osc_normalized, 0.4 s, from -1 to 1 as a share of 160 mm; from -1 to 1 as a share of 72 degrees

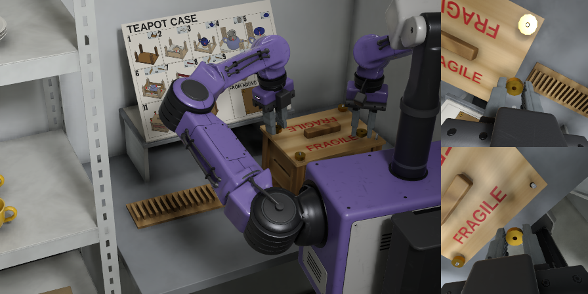R 471 -137 214, 0 1 -100, -47 -88 0, 26. L 552 57 213, 5 -14 -99, -37 92 -15, 26. Base. Camera -871 628 1133, 80 -24 -54, -28 -96 1

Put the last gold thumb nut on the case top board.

[0.173, -0.274, -0.107, 0.000, -0.003, -0.039, 0.99, 0.280, -0.094, -0.101, 0.001, -0.003, 0.138, 0.99, 0.000, 0.000, 0.000]
